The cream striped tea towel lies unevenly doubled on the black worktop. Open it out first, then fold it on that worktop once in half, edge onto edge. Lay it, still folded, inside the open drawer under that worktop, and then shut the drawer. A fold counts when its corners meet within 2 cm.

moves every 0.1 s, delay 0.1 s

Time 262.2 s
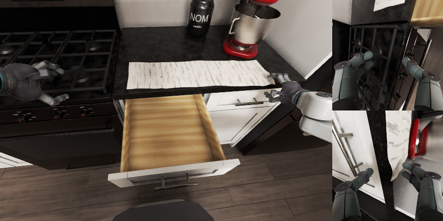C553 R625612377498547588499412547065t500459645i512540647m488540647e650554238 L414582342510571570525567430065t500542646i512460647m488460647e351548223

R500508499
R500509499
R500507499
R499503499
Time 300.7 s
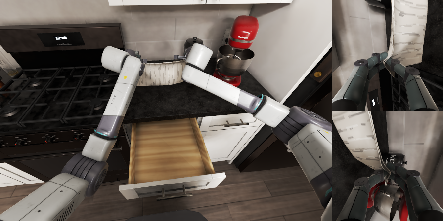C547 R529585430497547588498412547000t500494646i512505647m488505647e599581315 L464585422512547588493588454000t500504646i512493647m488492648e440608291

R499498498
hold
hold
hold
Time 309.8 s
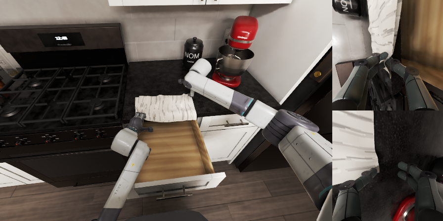C546 R535632425494587550490450586046t500468645i512531646m488531646e593585316 L470639373512546588493589454000t500503646i512494647m488492647e439637233

R483499497
R484498497
R482498497500499500500
R479499497500498500500
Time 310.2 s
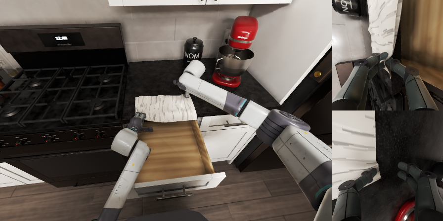C546 R529633425494586550490450586046t500468645i512531646m488531646e588586318 L470639373512546588493589454000t500503646i512494647m488492647e439637233

R476499496500497500500
R476498496501497500500
R475498496501496500500
R475499496501496500500e486497505
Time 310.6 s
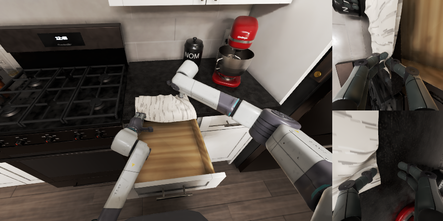C546 R519633424492586550486450585046t500468645i512531646m488531646e583587319 L470639373512546588493589454000t500503646i512494647m488492647e439637233

R474499496500496500500
R476498497500496500500
R475498497501496500500
R475498497501497500500t500500501
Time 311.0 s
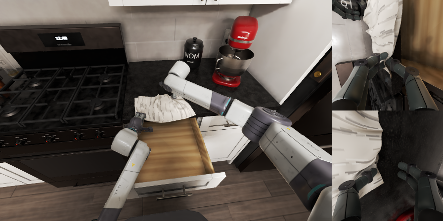C546 R508633423489586549481449584046t500468645i512531646m488531646e577586321 L470639373512546588493589454000t500503646i512494647m488492647e439637233

R475498496500497500500
R476498496500496500500
R475499496501496500500
R475499497501496500500
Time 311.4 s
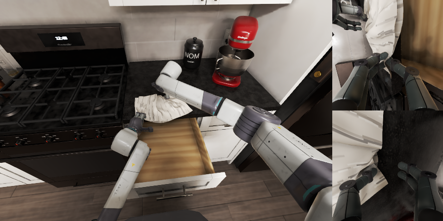C546 R498633422486586549477449583045t500468646i512531646m488531646e570586321 L470639373512546588493589454000t500503646i512494647m488492647e439637233

R475499497501496500500
R476498496501496501500
R476498496500496501500
R476498497500496500500e481494501
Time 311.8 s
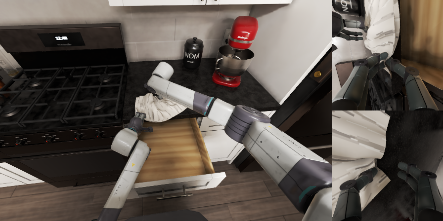C546 R487633421483585549472448581045t500469646i512531646m488531646e563585322 L470639373512546588493589454000t500503646i512494647m488492647e439637233

R475498497501496500500e480493501
R475499496501496500500t500500499e480495500
R476499496501496500500
R476499496500496500500
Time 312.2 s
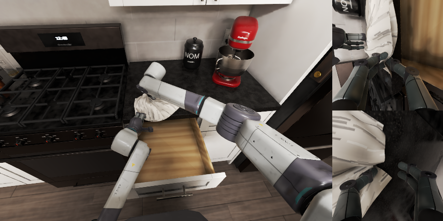C546 R476633420480585548467448579045t500469646i512531646m488531646e555583322 L470639373512546588493589454000t500503646i512494647m488492647e439637233

R476497496500496501500
R476495496501496501500
R482489496501497500500
R488480495
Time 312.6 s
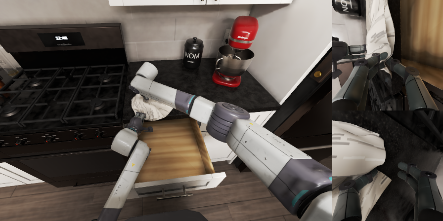C546 R466632418477585548463447576045t500469645i512531646m488531646e546581321 L470639373512546588493589454000t500503646i512494647m488492647e439637233

R495475495
R498474495
R501481497
hold
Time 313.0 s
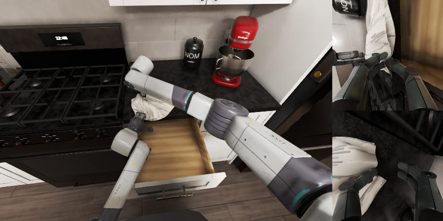C546 R462623417476585548462447575045t500469645i512531646m488531646e545578322 L470639373512546588494589454000t500503646i512494647m488492647e439637233

hold
hold
R500498499
R502498499500499500500
R513498498499495496500
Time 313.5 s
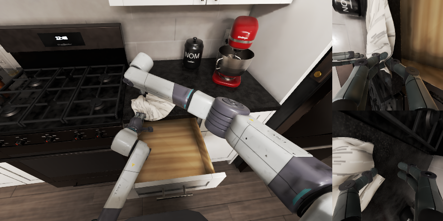C546 R462621417476585548462447576045t500469645i512531646m488531646e546578322 L470639373512546588493589454000t500503646i512494647m488492647e439637233

R524499498498490491500
R529498499497487489500e515491505
R530499499497487489500e515490505
R530499498497487489500
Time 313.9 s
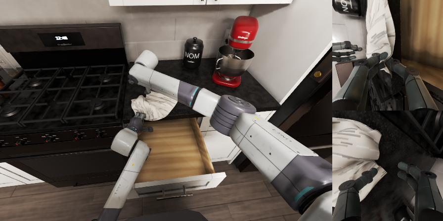C546 R470621416480588543447453571045t500469645i512531646m488531646e551576324 L470639373512546588493589454000t500503646i512494647m488492647e439637233

R529499498497487489500
R528499498497488490500
R529499498497488489500
R529499498497487489500
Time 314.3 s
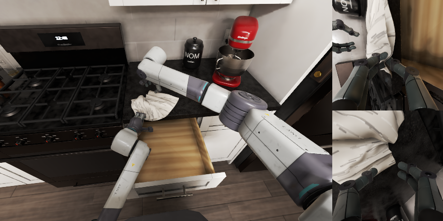C546 R483622416486592536428466561045t500469645i512531646m488531646e558574325 L470639373512546588493589454000t500503646i512494647m488492647e439637233

R530498499497487489500
R529499498497488489500
R529499498497488489500
R525499498497489491500
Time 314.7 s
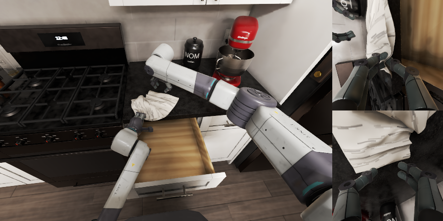C546 R496622416496595530413481547045t500469645i512531646m488531646e563571326 L470639373512546588493589454000t500503646i512494647m488492647e439637233

R521499499497491492500
R511499499499495495500
R504498498
hold
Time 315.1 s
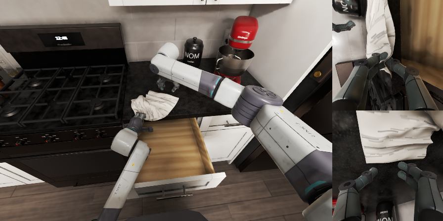C546 R504622415503596527407493535045t500469645i512531646m488531646e566570326 L470639373512546588493589454000t500503646i512494647m488492647e439637233

hold
hold
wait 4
R500514499e497503499
R500529499
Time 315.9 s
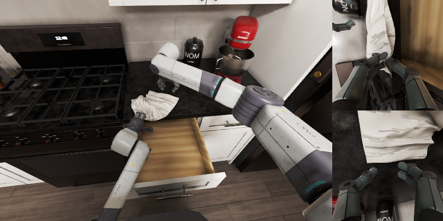C546 R505622415503596527407493535045t500469645i512531646m488531646e566571326 L470639373512546588493589454000t500503646i512494647m488492647e439637233

R501530498
R500520499
R500515499
R500512498
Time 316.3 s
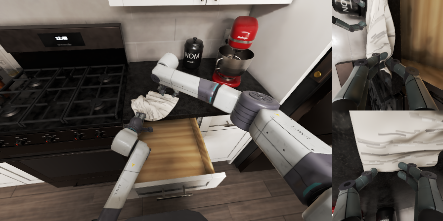C546 R505633415503596527407493535045t500469645i512531646m488531646e565574325 L470639373512546588493589454000t500503646i512494647m488492647e439637233

R500506498
R501501498500501500500
R507500495500507500500t500500501
R515500491500513500500t500499501
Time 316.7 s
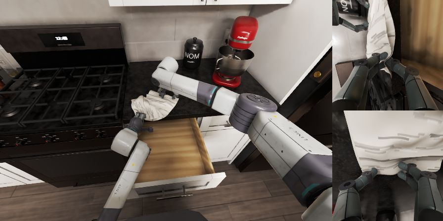C546 R505637415503596527407493536045t500469645i512531646m488531646e565576325 L470639373512546588493589454000t500503646i512494647m488492647e439637233

R519500488500517500500
R520500488500518500500
R519500488500517500500
R519500487499517500500t500497501e514502498
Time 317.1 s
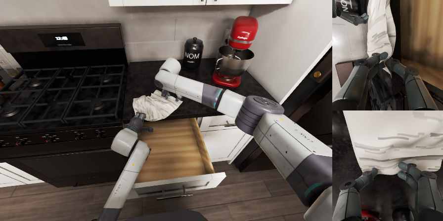C546 R512637411509596526417493555044t500470645i512531646m488531646e571578324 L470639373512546588493589454000t500503646i512494647m488492647e439637233

R519500487499518500500e514502497
R518500487500518500500e513503497
R518500486500517500500t500497501
R518501486500517500500
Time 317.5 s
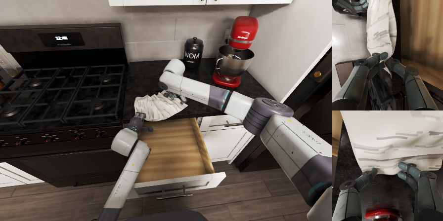C546 R519637406515596523434493575045t500469646i512531646m488531646e577579323 L470639373512546588493589454000t500503646i512494647m488492647e439637233

R517501485500518500500
R517501484500518500500
R516501484499518500500
R517501484499518500500t500497500
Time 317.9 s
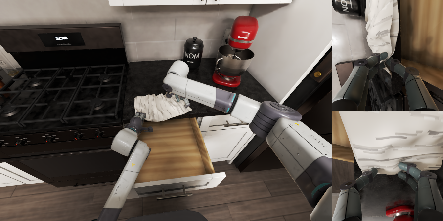C546 R527637400520596519454492589045t500469646i512531646m488531646e583581321 L470639373512546588493589454000t500503646i512494647m488492647e439637233

R515501485500516500500
R514501485500515500500
R509501490500509500500
R503499496
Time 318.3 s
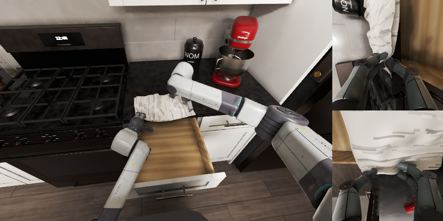C546 R533637394524596512479493597045t500468645i512531646m488531646e588584319 L470639373512546588493589454000t500503646i512494647m488492647e439637233

R501491498
R500483499
R500478499500501500500t500501500e500490504
R500480499
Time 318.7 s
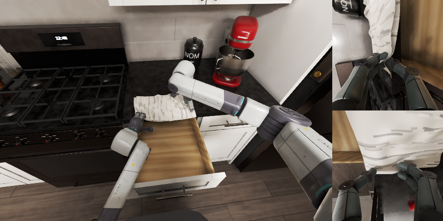C546 R534634393524596512480493598047t500466646i512531646m488531646e589583319 L470639373512546588493589454000t500503646i512494647m488492647e439637233

R500487499t500502500
hold
hold
hold
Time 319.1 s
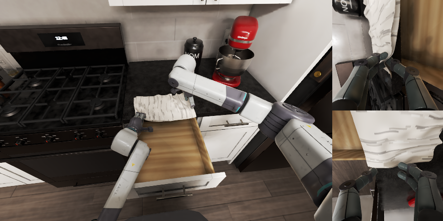C546 R534628393524596512480493598046t500468646i512531646m488531646e589580320 L470639373512546588493589454000t500503646i512494647m488492647e439637233

R501497490507500501500t500494500i500505500m500506500 Lt500473482i500521488m500522488
R502496481515500502500t500490500i500509500m500510500 Lt500494493i500504495m500505495
R504496476518501503500 L500502499t500517499i500484499m500485499
R504496476517501504500 L500503499t500524500i500477500m500478500
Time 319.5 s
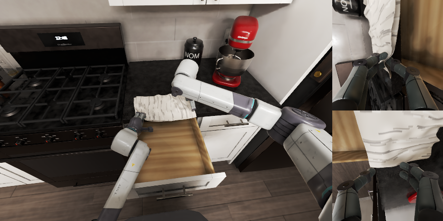C546 R535628389522594525481479596058t500462646i512537646m488537646e596582316 L470639373512546588493589454000t500505645i512492646m488491646e439637233

R503497477517501504500 L499502499t500530501i500475501m500476501
R502497477517501503500 L499501499t500517501i500486501m500487501
R501497477517500503500 L499502499t500507500i500495500
R502498478517500504500e522503481 L499502498
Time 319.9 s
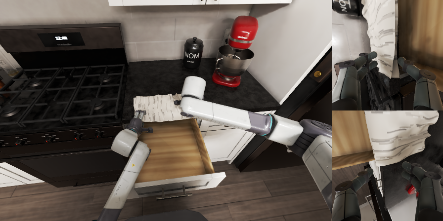C546 R536626379518586548484454587064t500458646i512540646m488540646e608586308 L470641372512547588493588454047t500532646i512469647m488469647e439638233

R502503481517500505500 L499501498t500499500i500501500m500501500
R502508485516500506500 L500501498
R501514488516499506500 L500502499
R501518491516498507500 L499503499
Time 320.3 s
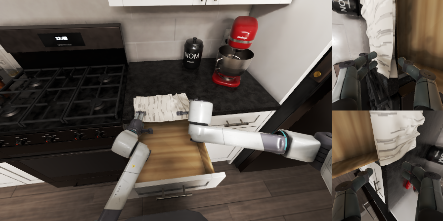C546 R537629373511572568489433573065t500458646i512540646m488540646e618588299 L470642372512547588493589454046t500532646i512469647m488469647e439638232

R500520493516498508500 L499503499
R500519494516498508500 L499502498
R500519496515497507500
R499518499513497506500e505506488 L499499499
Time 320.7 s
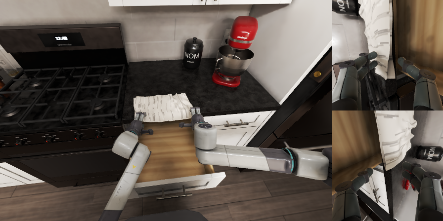C546 R537637371501555583496417555065t500458646i512540646m488540646e623593290 L470643372512547588493588454045t500532646i512470647m488470647e439638232

R498514507508498504500e499504497
R498511514e495504503
R497508517e493504506
R497505515e493503507
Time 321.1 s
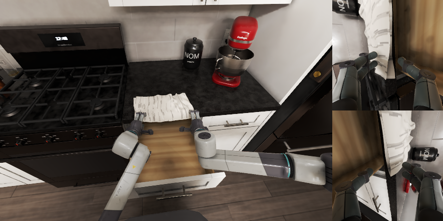C546 R536643375497547588498412547065t500458646i512540646m488540646e623595287 L470643372512547588493588454045t500532646i512470647m488470647e439638232

R498501509
hold
hold
hold
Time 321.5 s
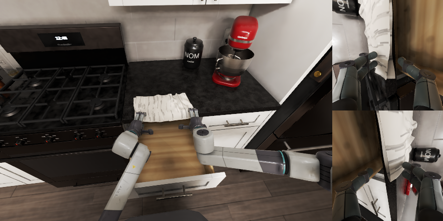C546 R536644379497547588498412547065t500458646i512540646m488540646e621596289 L470643372512547588493588454045t500532646i512470647m488470647e439638232

R498499504 L498501503t500503500i500497500m500497500
R498499508 L496502506t500508500i500492500m500492500
R498501510 L495504507t500510500i500490500m500490500
R498503508 L496506506t500507500
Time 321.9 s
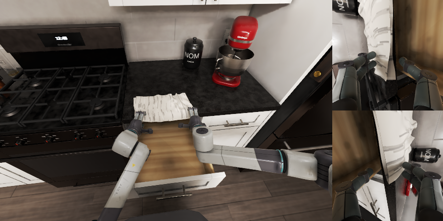C546 R535645381497547588498412547065t500458646i512540646m488540646e621596290 L469644374512547588494588454054t500536646i512465647m488465647e439638233

R498506505 L498508504
R499509502 L499509501
R499506500 L499506500
R499502500 L499501500
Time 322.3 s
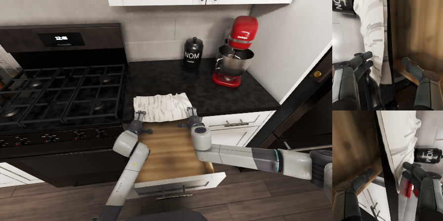C546 R535648384497547588498412547066t500458646i512542646m488542646e619598291 L469648376512546588493589454066t500541646i512459647m488458647e439637234

R499501505500500500500 L498500506
R499500510m500498501 L497500512i500502500m500502500
R499500514m500497501 L496500515
R499500514i500497501 L496500515
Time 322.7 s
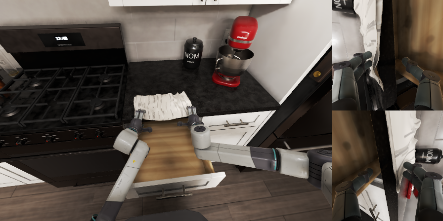C546 R535648387497546589499411546067t500458646i512542646m488543647e618598292 L468648380512546588493589454066t500541646i512458646m488458647e439637237

R499500513m500496500e495498507 L496500514i500503500m500503499
R499500511i500496501e496497507 L496500513
R500500507m500495499 L497500508
R500499502i500496500 L498499503i500503500m500503500
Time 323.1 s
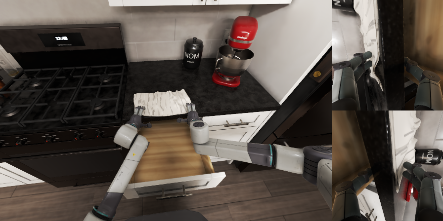C546 R535648392497546589499411546067t500458646i512542647m488542647e616598294 L467648386512546588493589454066t500541646i512459646m488459646e438636243

R500495500i500495500m500495500 L499495499
R500491499 L499491499i500503500
R500488499i500496499 L500488499
R500487499i500500499m500501500 L500488498i500499500m500499500
